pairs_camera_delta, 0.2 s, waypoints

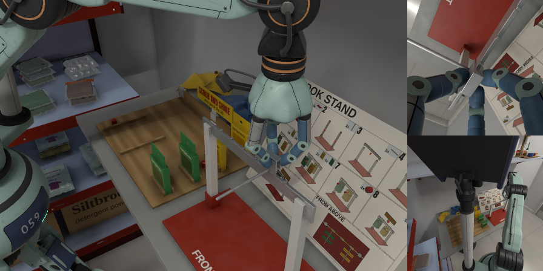R 116 33 596, 4 82 58, 84 -34 42, 12, tips 0 -15 147, 11 7 146, -10 8 147. Base. Camera 672, -4 -82 -58

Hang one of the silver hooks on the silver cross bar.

position x=+9 y=+5 z=+1 rotation rx=-0.5 ry=+0.3 rz=+1.2 grip=-11 thumb thumb_x=+0 thumb_y=+12 thumb_z=-6 index index_x=-5 index_y=-9 index_z=-4 middle middle_x=+5 middle_y=-9 middle_z=-4 | base forward=-1 left=+0 turn_left=+0.0
